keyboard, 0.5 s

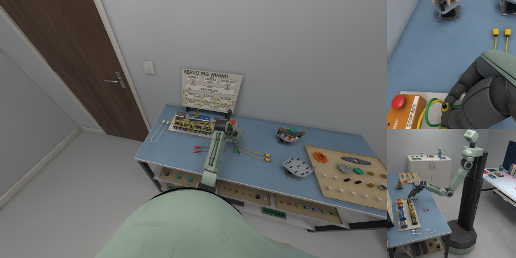R 267 697 574, 0 72 70, 88 32 -34, 0, tips 17 44 149, 23 72 151, 8 54 76, -14 51 68. Base. Head -8 50. Camera 777, 0 76 65, 100 0 0

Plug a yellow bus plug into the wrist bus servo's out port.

> d4 f2 s1 k1 l2
